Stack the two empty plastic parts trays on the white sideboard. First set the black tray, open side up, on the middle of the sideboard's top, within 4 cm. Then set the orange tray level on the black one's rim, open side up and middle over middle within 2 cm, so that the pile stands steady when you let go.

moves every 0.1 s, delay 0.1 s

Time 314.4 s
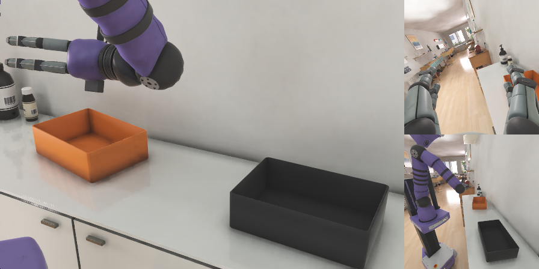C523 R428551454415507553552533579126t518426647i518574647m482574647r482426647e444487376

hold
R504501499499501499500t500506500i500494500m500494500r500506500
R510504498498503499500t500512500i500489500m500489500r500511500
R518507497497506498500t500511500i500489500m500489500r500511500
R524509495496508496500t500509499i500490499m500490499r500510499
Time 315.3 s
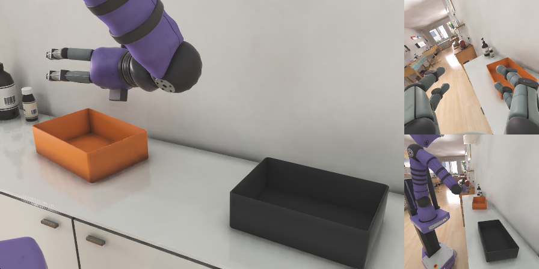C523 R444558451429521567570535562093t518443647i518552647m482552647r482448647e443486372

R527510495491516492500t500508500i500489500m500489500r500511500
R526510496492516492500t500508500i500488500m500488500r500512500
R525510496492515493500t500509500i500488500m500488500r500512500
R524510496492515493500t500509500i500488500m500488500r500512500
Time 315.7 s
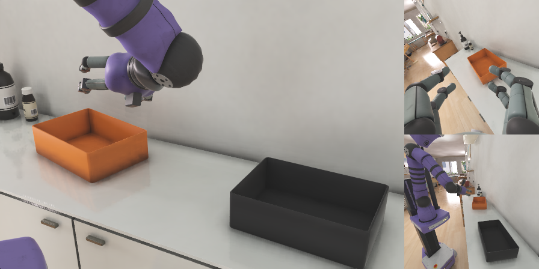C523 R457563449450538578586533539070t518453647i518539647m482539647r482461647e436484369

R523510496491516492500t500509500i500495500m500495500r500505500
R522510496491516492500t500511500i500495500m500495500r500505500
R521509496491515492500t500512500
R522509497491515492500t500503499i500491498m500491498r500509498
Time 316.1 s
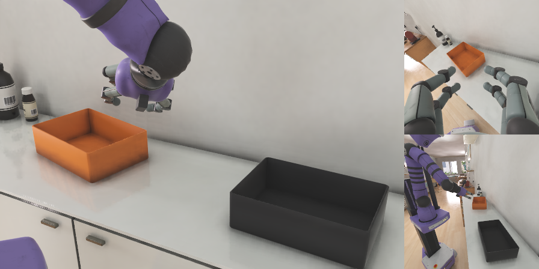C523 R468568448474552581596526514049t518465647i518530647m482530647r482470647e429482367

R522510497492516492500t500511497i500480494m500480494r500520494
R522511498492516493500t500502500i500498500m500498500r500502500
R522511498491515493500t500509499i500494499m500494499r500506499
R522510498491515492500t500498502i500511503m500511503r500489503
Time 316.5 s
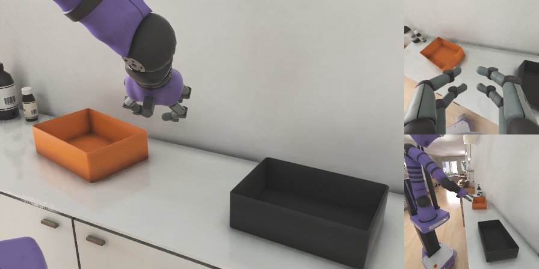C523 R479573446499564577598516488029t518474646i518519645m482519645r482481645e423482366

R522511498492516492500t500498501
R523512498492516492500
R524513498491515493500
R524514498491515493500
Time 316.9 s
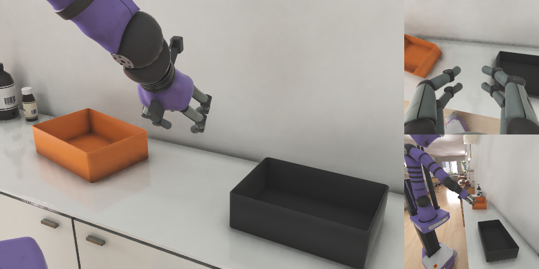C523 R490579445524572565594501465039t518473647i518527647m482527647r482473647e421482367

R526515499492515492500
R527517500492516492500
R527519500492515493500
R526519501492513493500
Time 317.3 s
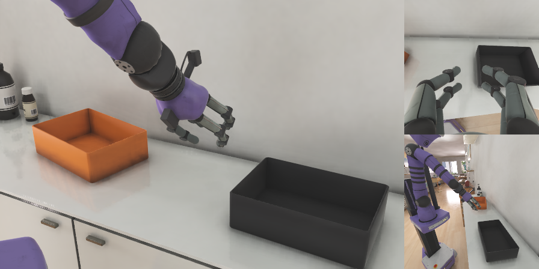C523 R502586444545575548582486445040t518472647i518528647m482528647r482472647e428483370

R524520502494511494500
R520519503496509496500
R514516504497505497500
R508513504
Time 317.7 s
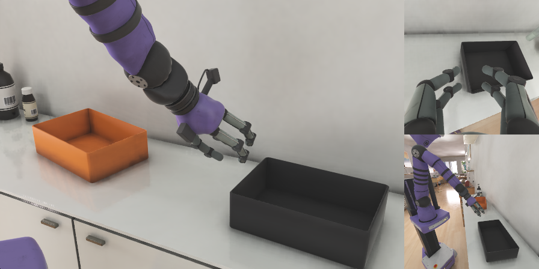C523 R512595445557575534572475435040t518472647i518528647m482528647r482472647e441487377

R504508502
hold
R500500500
hold
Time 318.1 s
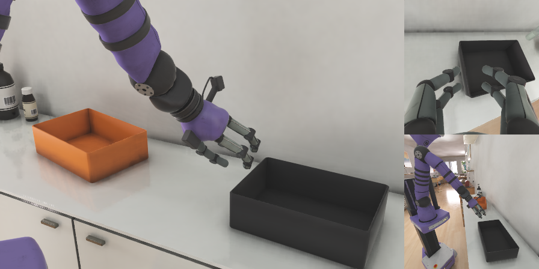C523 R514598446558575533571474435040t518472647i518528647m482528647r482472647e446489380

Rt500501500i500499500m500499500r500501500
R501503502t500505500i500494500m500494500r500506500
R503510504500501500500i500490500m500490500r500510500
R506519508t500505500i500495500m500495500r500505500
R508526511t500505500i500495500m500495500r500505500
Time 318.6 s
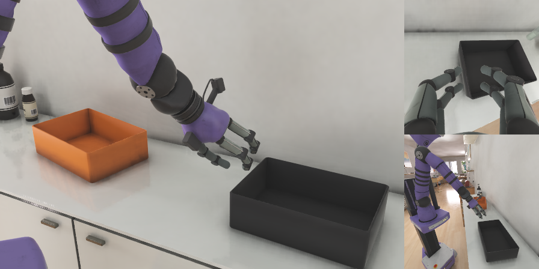C523 R514600447558575533571474434031t518476647i518523647m482523647r482477647e449490381

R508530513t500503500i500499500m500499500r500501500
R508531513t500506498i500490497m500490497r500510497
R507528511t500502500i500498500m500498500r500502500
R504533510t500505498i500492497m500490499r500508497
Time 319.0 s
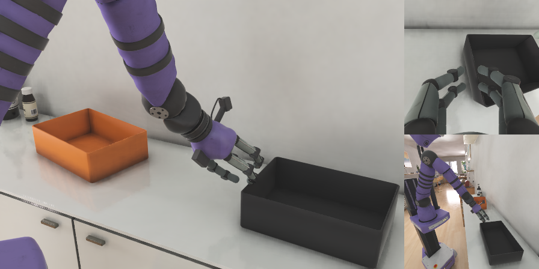C523 R518610452559574532570473434021t518481646i518518646m482521644r482482646e461497387

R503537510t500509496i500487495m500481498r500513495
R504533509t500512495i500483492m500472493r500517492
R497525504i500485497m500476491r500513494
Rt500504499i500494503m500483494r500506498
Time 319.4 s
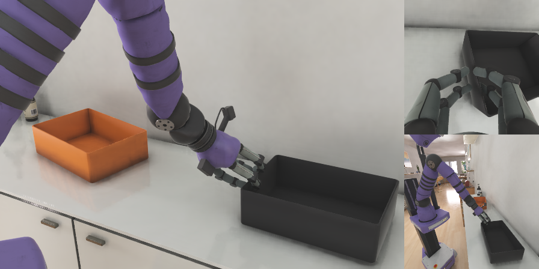C523 R521616455561572532569471434000t518491642i518506637m482515644r482496641e467503390

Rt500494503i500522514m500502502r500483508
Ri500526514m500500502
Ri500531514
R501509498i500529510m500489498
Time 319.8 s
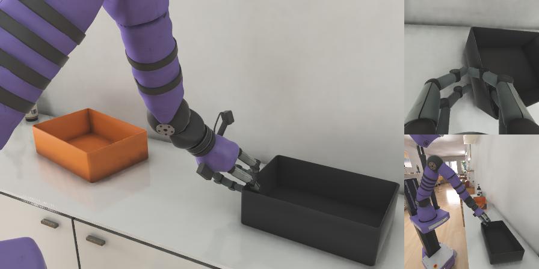C523 R520618456560573533570472435003t518484646i518503641m482527649r482489645e468504391

R502503497i500527507m500483497
R503493496501502504500i500527506m500479496r500499500
R503482495i500527505m500475494r500499500
R503475495501502502500t500494500i500531502m500478493r500493500
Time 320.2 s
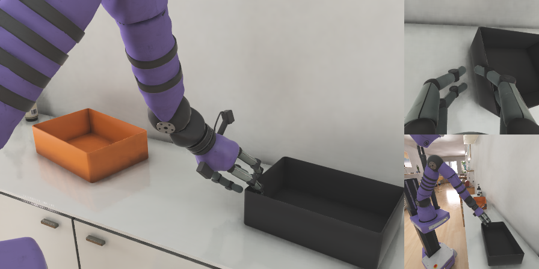C523 R520618456559574532571472435016t518482647i518515648m482534650r482483647e466503391

R504476494t500490500i500534499m500483493r500489500
R505482494500502501500t500491500i500531497m500485492
R504487495
R502492498i500514497m500489494
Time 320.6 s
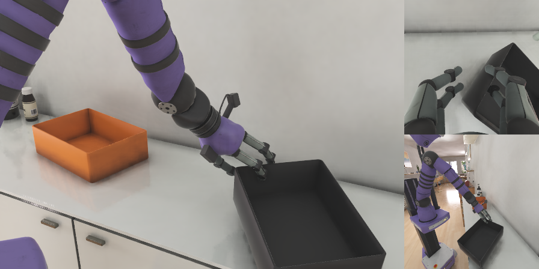C523 R522608453558575531570473433048t518474647i518538649m482526647r482474647e459497388

Ri500491499m500503501
Ri500480500m500510504
Ri500480500m500511504
Rt500498500i500489500m500510503r500498500
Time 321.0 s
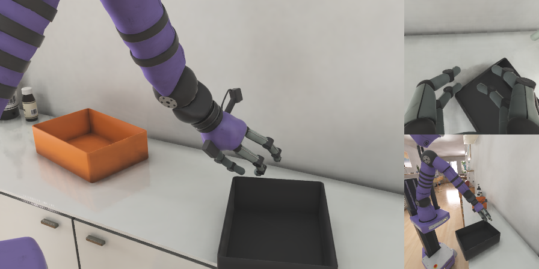C523 R523606452558575531569474433053t518472647i518542647m482520644r482472647e458496387

R499496498t500497500
R497491495r500498500
R494487488500499500500m500502500
R492486480500497501500
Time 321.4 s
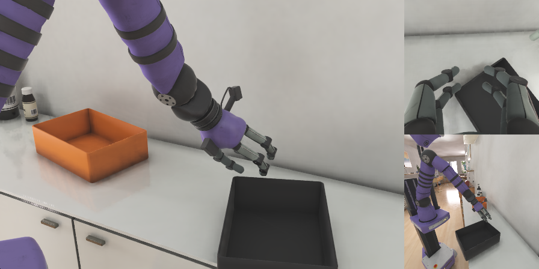C523 R522604452558575531569474433045t518470647i518531647m482529647r482470647e456495386

R488487470499493501500
R485490461498488501500
R484494462498487502500
R487498468498489502500
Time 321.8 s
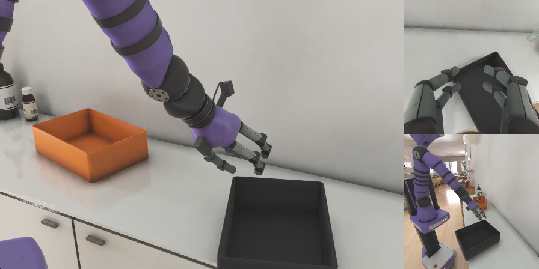C523 R517599439554576536576474441045t518469647i518531647m482530647r482470647e447488375

R490501474498490501500
R491501475498491501500
R490502474499491502500
R489502474499491501500
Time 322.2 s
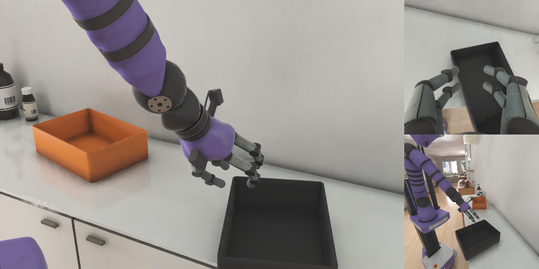C523 R512599427546578542585474455045t518469647i518531647m482531647r482470647e445486362

R490503473499492501500
R491504476499493501500
R493506481499495501500
R495507488
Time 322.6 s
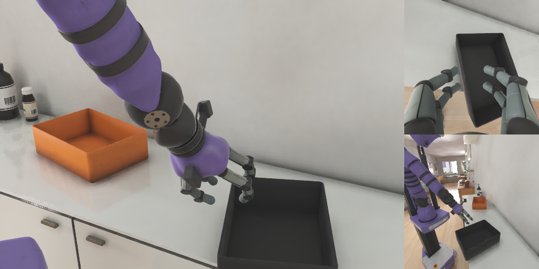C523 R507600416540579546590474466045t518469647i518531647m482531647r482470647e445487347

R497506494
R499503497500500500500
hold
hold
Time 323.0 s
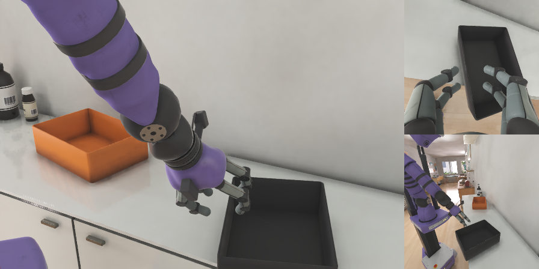C523 R505602412539580546591474468045t518469647i518531647m482531647r482470647e446489343

hold
R501505503t500505500i500495500m500495500r500506500
R502511505t500511500i500489500m500489500r500511500
R503518508t500512500i500488500m500488500r500512500
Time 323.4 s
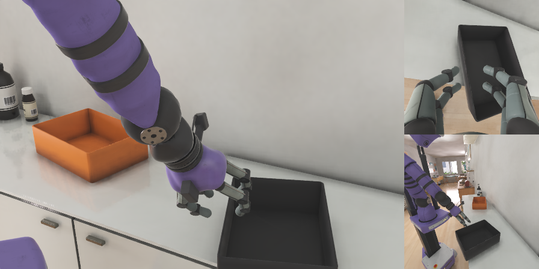C523 R506604413538580546591475468040t518472647i518529647m482528647r482472647e447489343

R503522510t500507498i500490497m500490497r500510497
R503524511t500502500i500498500m500498500r500502500
R502524511t500503499i500495499m500495499r500505499
R501520509t500511497i500485495m500485495r500515495
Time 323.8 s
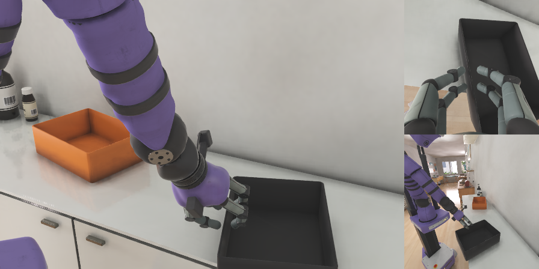C523 R507614417538580546591475468021t518481646i518519646m482518646r482482646e459494346

R501516507t500501500i500499500m500499500r500501500
R500511504m500504502r500496502
R500508503i500508503r500491503
R500505502t500498501
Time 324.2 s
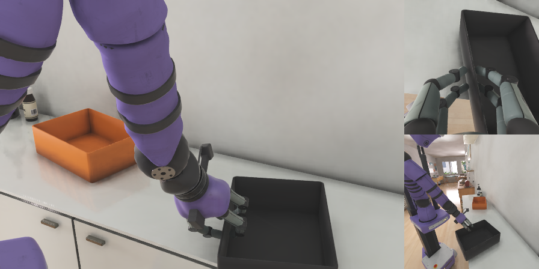C523 R507620420538580546591475468015t518484646i518515645m482516646r482485646e468499349

Rr500498500
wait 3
Rt500502500i500498500m500497500r500502500
Rt500505500i500496500m500495500r500504500
Ri500496500m500495500r500504500
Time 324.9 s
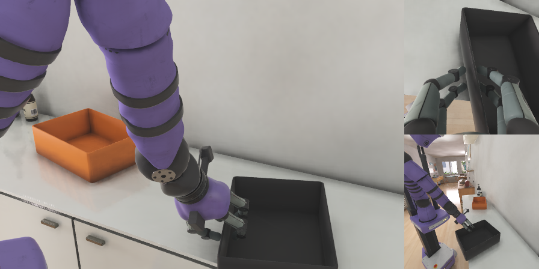C523 R507621421539580546591475468018t518483646i518517646m482517647r482482646e470500350

Rt500505500i500496500m500494500r500505500
Rt500505500i500496500m500494500r500505500
Rt500505500i500496500m500494500r500505500
Rt500501500i500496500m500494500r500505500
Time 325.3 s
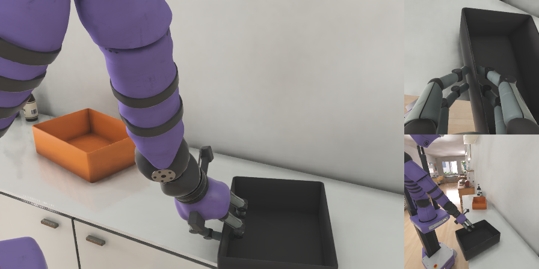C523 R507621421539580546591475468007t518489647i518513646m482511647r482488646e470500350

Rt500499500i500496500m500499499r500505500
Ri500496500r500501500
Ri500495500
Rt500510496i500487494m500484493r500515493
Rt500520490i500474484m500471484r500528484
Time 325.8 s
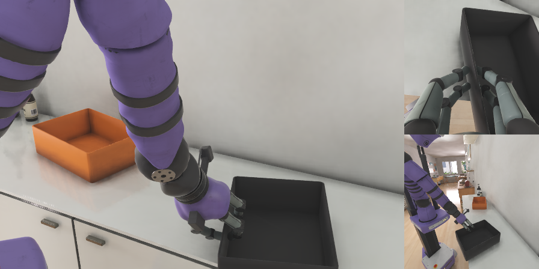C523 R507621421539580546591475468003t518489647i518509647m482509647r482490647e470500350

R500499500t500526485i500465475m500462475r500538475
R500493500t500525485
R500486501r500536476
R498479504500497499500t500523486
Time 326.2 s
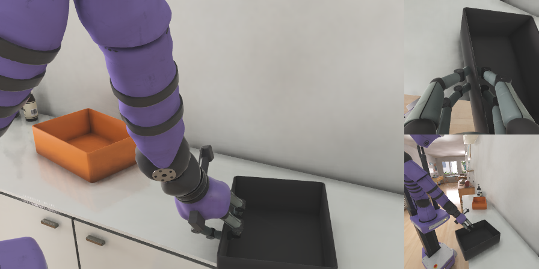C523 R508620421538580546591475468000t518493645i518507646m482506646r482492646e469500350

R496475508500494499500
R491475519500491499500
R486480530500487499500
R483488539500484500500
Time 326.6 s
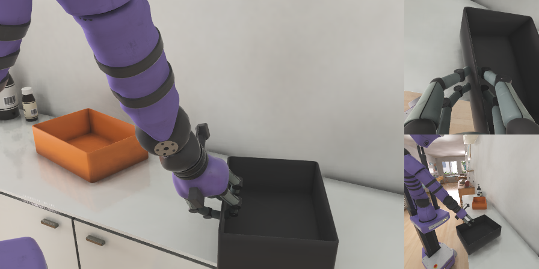C523 R505611425534580549594475476000t518493645i518507646m482506646r482492646e460494351

R482495542500483500500
R482500541500484499500
R483505536501486499500
R487510528501490499500
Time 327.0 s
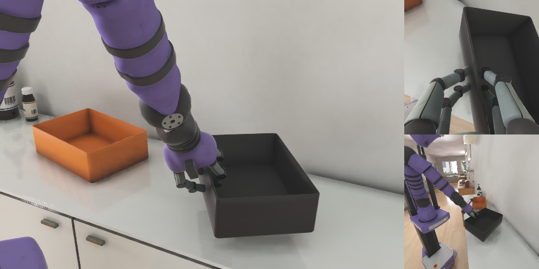C523 R497608443521580556597475499000t518493645i518507646m482506646r482492646e462494359

R491513520500493499500
R494512512500496499500
R498510505
R500506500t500522487m500463474
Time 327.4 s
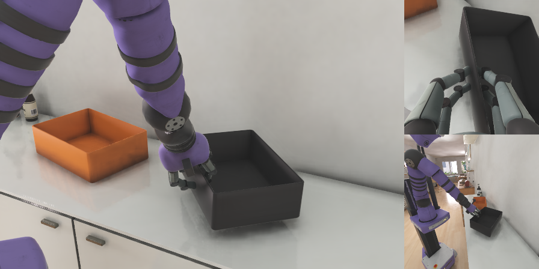C523 R493613453515580558596475511000t518493645i518507646m482506646r482492646e469499366

hold
hold
R499499500
hold
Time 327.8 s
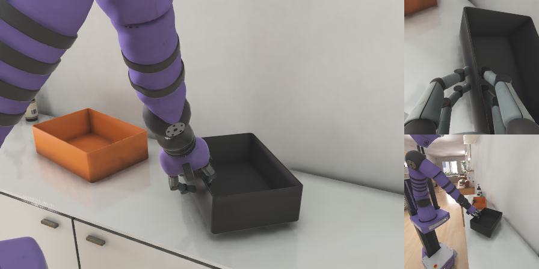C523 R493615453515580558596475511000t518493645i518507646m482506646r482492646e470500366

R499503500500499498500
R499508499500499497500
R499511499500500496500
R500510499
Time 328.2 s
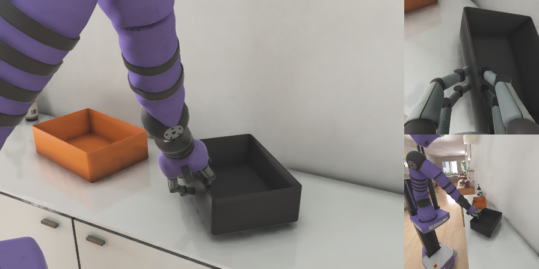C523 R492617453515580558596473512000t518493645i518507646m482506646r482492646e472501367

R500508500501500498500
R500506500
R500503500500500499500
Rm500463473r500535476
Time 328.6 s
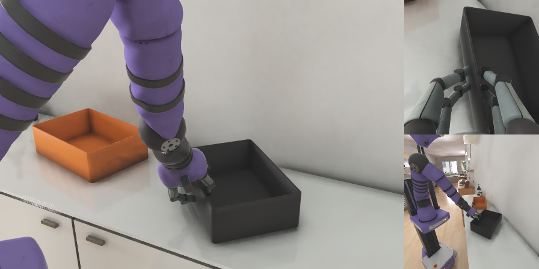C523 R492621453518579559595471511000t518493645i518507646m482506646r482492646e475504368

hold
hold
R500500500500500500500t500511495i500481490m500479489r500520491
R500499500t499500500i500499500m500499500r500501500
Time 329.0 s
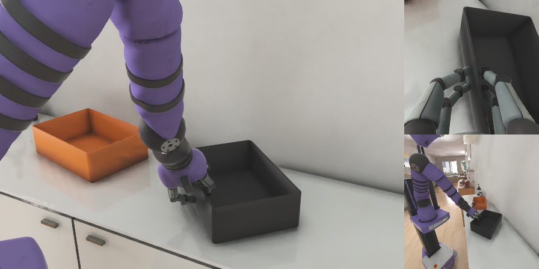C523 R492621453518579558595471511000t518493645i518507646m482506646r482492646e475504369

Rt500499500i500501500m500501500r500499500
Rt500499500i500501500m500501500r500499500
Rt500498499i500501499m500501499r500499499
Rt500498499i500501499m500502499r500498499
Rt500490500i500509499m500511499r500491500
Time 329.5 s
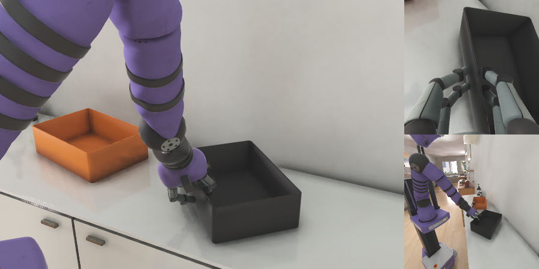C523 R492621453518579558595471511003t518491646i518510647m482509647r482490647e475504369

Rt500485501i500515500m500516500r500483500
Rt500484501i500517500m500517500r500482500
Ri500511500m500511500r500489500
Rt500496500
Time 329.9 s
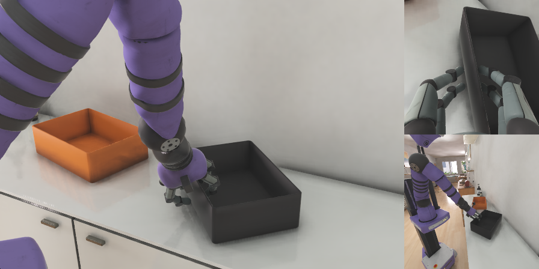C523 R493621453518579558595471511030t518476646i518522646m482523646r482476646e475504369

R499496501
R498491503
R498483504
R498475506
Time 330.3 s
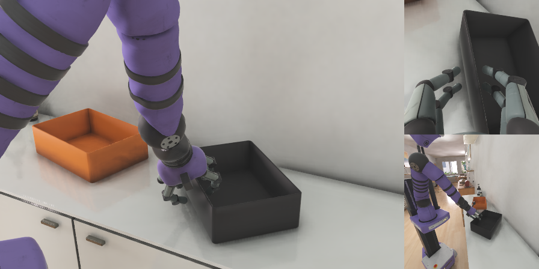C523 R492619454518579558595471511039t518472646i518528646m482528646r482472646e473502369

R496467509500499500500
R493460513500497500500
R487459515501496501500
R475465519501494501500
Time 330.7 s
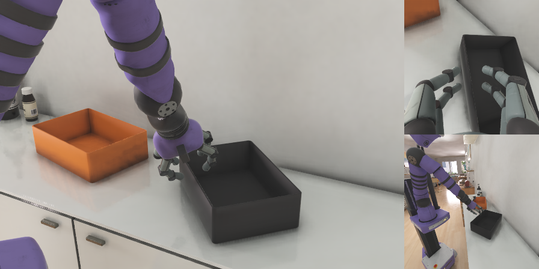C523 R490606458517579559595470513040t518472646i518528646m482528646r482472646e461494368

R465475522501492501500
R459483524501491501500
R456489524501490502500
R455494523501489502500
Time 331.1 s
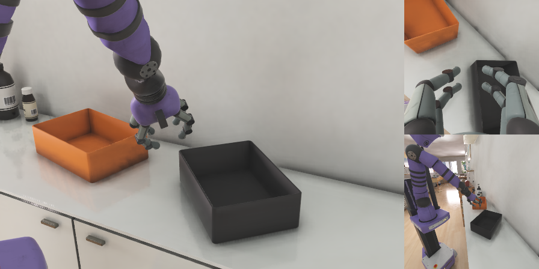C523 R476594467509579561593472523040t518472646i518528646m482528646r482472646e450489370

R455498522501489502500
R454500522501489502500
R454501522502489501500
R454501522502490501500
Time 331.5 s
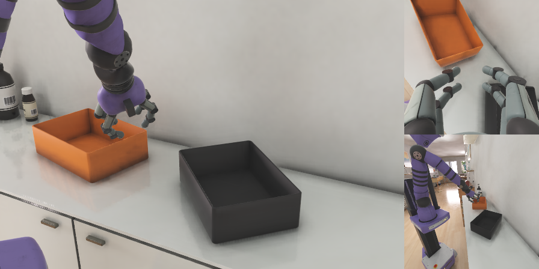C523 R455592477496578562589474538040t518472646i518528646m482528646r482472646e449489375

R454502521501490502500
R454503521501490502500
R455504520501492501500
R462505519501494501500
